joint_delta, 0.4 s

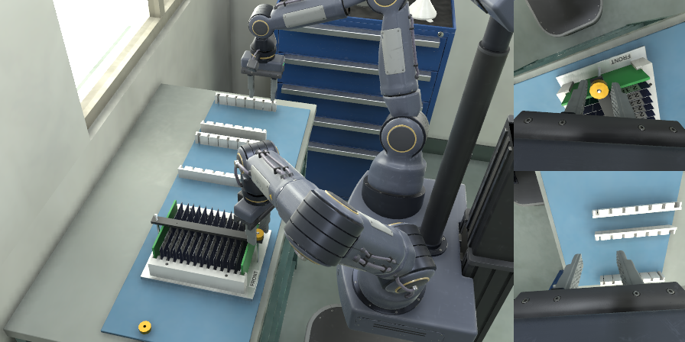R joints 9 17 2 92 -22 70 -90, 452 -328 180, 0 0 -100, 100 -1 0, 50. L joints 28 30 62 117 -47 69 -147, 363 129 124, 0 0 -100, 43 90 0, 34. Torso joints 532. Base. Camera 197 908 1058, 16 -72 -68, -98 -22 0

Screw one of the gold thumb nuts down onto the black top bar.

L422445386500558452954500 B500500500
